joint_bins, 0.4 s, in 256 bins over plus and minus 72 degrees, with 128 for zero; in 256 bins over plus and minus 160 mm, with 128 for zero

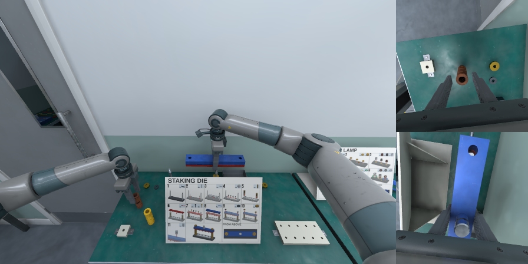R joints 80 23 -81 88 -99 95 -25, 655 -91 1023, 0 0 -100, 100 -2 0, 50. L joints 63 54 -79 107 72 -85 -37, 556 316 901, 0 0 -100, 100 0 0, 54. Torso joints 808. Base. Camera 148 0 1552, 84 -1 -55, -1 -100 0

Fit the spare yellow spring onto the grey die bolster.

128 128 128 128 128 128 128 79 131 128 130 140 130 121 139 108 128 128 128 128
